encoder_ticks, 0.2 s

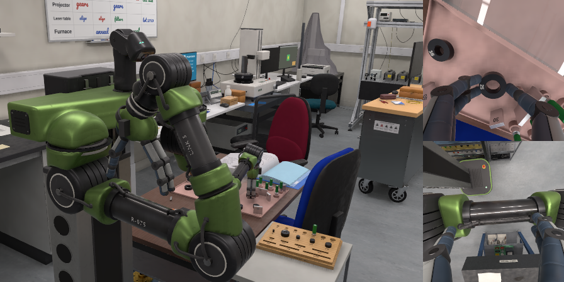R joints 2 78 132 2 111 -1, 252 -228 1261, 0 0 -100, 100 0 0, 126, tips 0 -75 146, 12 74 147, -12 74 147. L joints 87 29 85 -14 -79 -159, 91 824 780, 1 -3 -100, -33 94 -3, 39, tips 0 28 145, 12 -28 147, -12 -27 146. Torso joints 469. Base. Camera 745 -840 1586, -45 84 -29, 88 48 3
2073,2932,3546,2065,3308,2035,126,0,-75,146,12,74,147,-12,74,147,3037,2379,3016,1891,1155,240,39,0,28,145,12,-28,147,-12,-27,146,469,0,0,2048

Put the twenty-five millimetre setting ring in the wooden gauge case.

2073,2931,3546,2066,3308,2035,126,0,-75,146,12,74,147,-12,74,147,3036,2381,3021,1891,1148,239,24,0,13,141,12,-15,144,-12,-14,143,469,0,0,2048
